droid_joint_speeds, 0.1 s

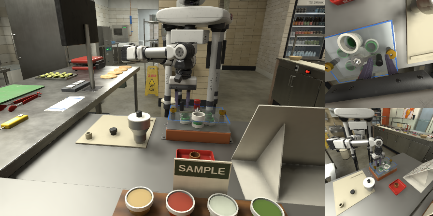R joints 43 97 -81 115 -80 95 -124, 663 113 126, 0 0 -100, 28 -96 0, 34. Torso joints 639. Base. Camera 1449 338 418, -87 -35 -36, -38 93 1

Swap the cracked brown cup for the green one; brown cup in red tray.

[-0.01, 0.14, 0.20, -0.09, 0.20, 0.13, -0.02, 0.69, 0.000, 0.000, 0.000, 0.00]
